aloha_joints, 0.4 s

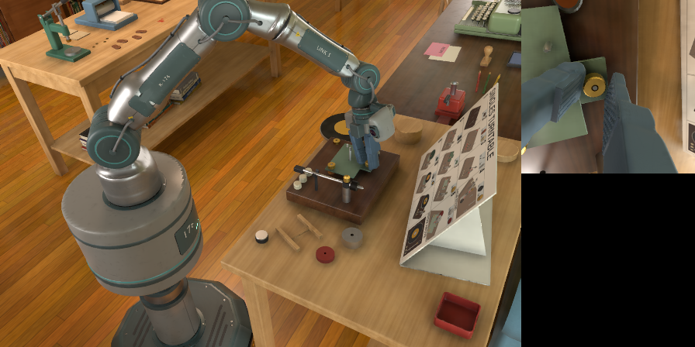R joints -22 44 87 -18 45 166, 649 198 71, 17 -16 -97, 72 -65 24, 23. Torso joints 138. Base. Camera 662 -810 876, -24 73 -63, 97 23 -10
[-0.390, 0.768, 1.513, -0.309, 0.779, 2.905, 0.26, 0.138, 0.000, 0.000, 0.000]

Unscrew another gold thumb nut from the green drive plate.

[-0.395, 0.768, 1.523, -0.318, 0.767, 2.919, 0.12, 0.138, 0.000, 0.000, 0.000]
